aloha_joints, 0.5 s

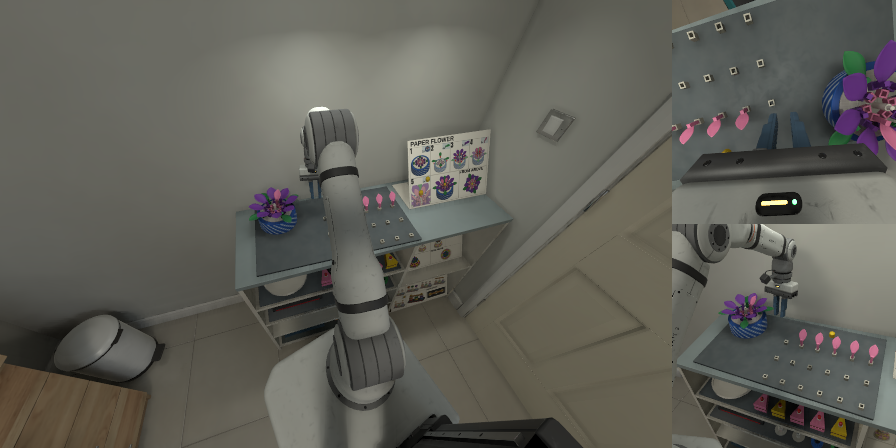R joints 18 46 75 2 72 6, 631 -180 141, -21 10 -97, 43 90 0, 18. Torso joints 513. Camera -8 109 724, 58 -35 -73, -51 -86 0
[0.317, 0.795, 1.315, 0.034, 1.262, 0.112, 0.16, 0.513]

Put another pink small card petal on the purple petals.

[0.447, 0.852, 1.411, -0.043, 1.119, -0.146, 0.16, 0.513]
